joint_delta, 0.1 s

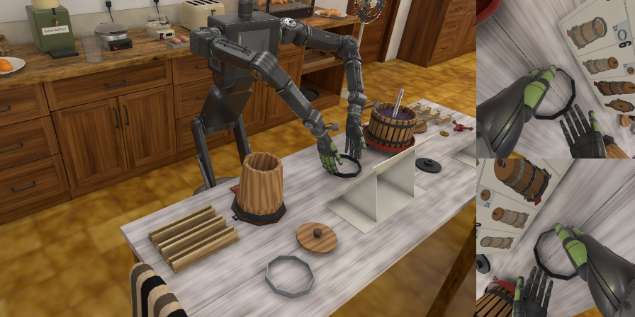R joints 89 -18 -148 58 -12 9 -78, 520 209 843, 3 94 -34, 34 -33 -88, 30, tips 56 104 74, 27 143 96, 5 154 101, -19 146 95, -40 123 85. L joints 63 65 -98 92 105 -20 102, 502 262 846, 33 -89 -30, -30 -40 87, 31, tips 55 -104 74, 27 -144 97, 4 -156 98, -18 -148 94, -40 -123 85. Torso joints 467. Base. Camera 1430 -909 1679, -70 45 -55, 52 85 4

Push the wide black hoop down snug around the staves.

R483511531488493510481485t500500500i500500501m498488512r503487512l500500500 L477494525498553502451485i500501501m498510511r499510511l500500500 B500500500
